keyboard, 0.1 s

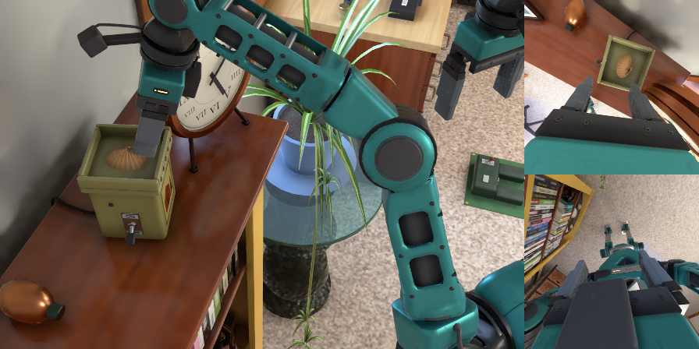R 298 558 645, 0 100 0, 90 0 45, 94. L -152 561 585, -31 95 -1, -5 0 100, 65. Camera 788, 0 75 67, 100 0 0

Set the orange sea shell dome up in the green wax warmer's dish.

L> d1 s1 z29
